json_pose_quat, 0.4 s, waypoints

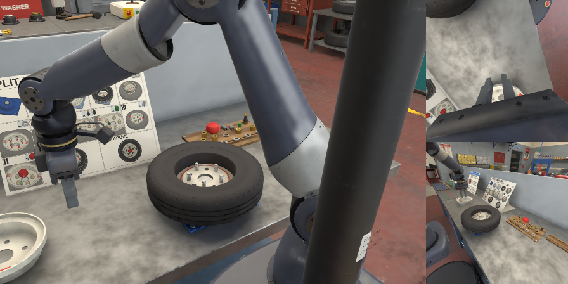R 423 314 131, 1 -1 -100, -98 20 -1, 22. Base. Camera -207 404 573, 73 -49 -48, -55 -83 2
{"arm": {"position": [0.423, 0.314, 0.131], "rotation": [0.002, -0.633, 0.774, -0.008], "gripper": 0.022}, "base": [0.000, 0.000, 0.000]}

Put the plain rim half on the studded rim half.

{"arm": {"position": [0.453, 0.394, 0.120], "rotation": [0.001, -0.667, 0.745, -0.003], "gripper": 0.010}}
